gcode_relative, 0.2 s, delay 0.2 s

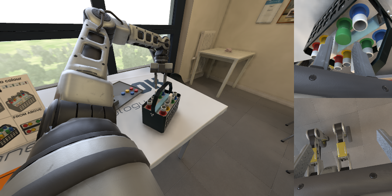R 351 -198 1047, 0 0 -100, 0 -100 0, 110. L 398 438 926, -20 -28 -94, 82 -57 0, 33. Base. Head 58 36. Camera 87 74 1191, 43 69 -59, 85 -53 0

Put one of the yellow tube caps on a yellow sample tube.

T2 G91 G1 X-14.8 Y29.7 Z18.9 A0.4 B-0.5 C-0.5 S37.5
